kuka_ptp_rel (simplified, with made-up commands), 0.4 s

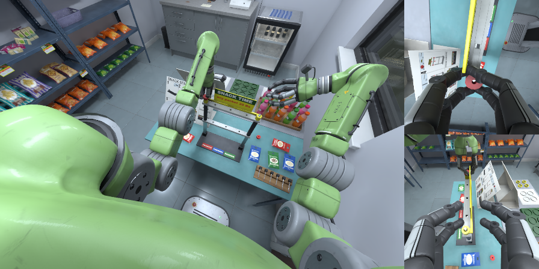R joints 8 28 57 32 117 -143 76, 621 -68 520, 2 82 -57, 100 -2 0, 30, tips 19 -23 146, 18 23 147, -18 23 147, -18 -23 147. L joints 3 23 71 20 63 -151 67, 607 228 413, -1 0 -100, -99 -12 1, 0, tips 21 -1 141, 18 -7 146, -18 1 142, -18 11 146. Torso joints 847. Base. Camera 98 28 928, 47 21 -86, 40 -92 0

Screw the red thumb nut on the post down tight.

R: PTP_REL {A1 0.03, A2 -0.28, A3 0.35, A4 0.09, A5 0.17, A6 -0.14, A7 0.20}
R: GRIP(30.5)
L: PTP_REL {A1 -0.01, A2 -0.29, A3 0.44, A4 -0.04, A5 0.12, A6 -0.15, A7 0.13}
L: GRIP(50.5)
L: SET_thumb({thumb_x -0.9, thumb_y 35.2, thumb_z 5.3})
L: SET_index({index_x 0.0, index_y -37.3, index_z 9.9})
L: SET_middle({middle_x 0.0, middle_y -35.5, middle_z 8.5})
L: SET_ring({ring_x 0.0, ring_y 38.5, ring_z 9.1})
